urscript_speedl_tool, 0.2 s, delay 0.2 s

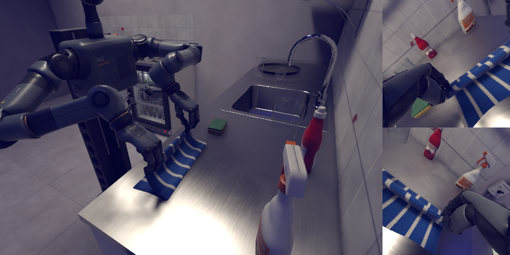R -131 387 457, 1 100 -1, 89 -1 -45, 0, tips 18 47 119, 25 59 125, 6 56 124, -13 52 121. L -30 387 669, 1 100 -1, -89 2 45, 0, tips 15 -48 120, 24 -56 124, 6 -58 125, -13 -51 121. Camera 475, -2 51 86, 100 3 0

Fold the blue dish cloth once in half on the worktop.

speedl(in_tool([-0.013, -0.113, 0.099, -0.01, 0.00, -0.03]), a=5) # right
rq_move(255) # right
set_thumb([0.000, 0.000, 0.000]) # right
set_index([0.000, 0.000, 0.000]) # right
set_middle([0.000, 0.000, 0.000]) # right
set_ring([0.000, 0.000, 0.000]) # right
speedl(in_tool([0.012, 0.126, 0.098, 0.01, 0.00, -0.04]), a=5) # left
rq_move(255) # left
set_thumb([0.000, 0.000, 0.000]) # left
set_index([0.000, 0.000, 0.000]) # left
set_middle([0.000, 0.000, 0.000]) # left
set_ring([0.000, 0.000, 0.000]) # left
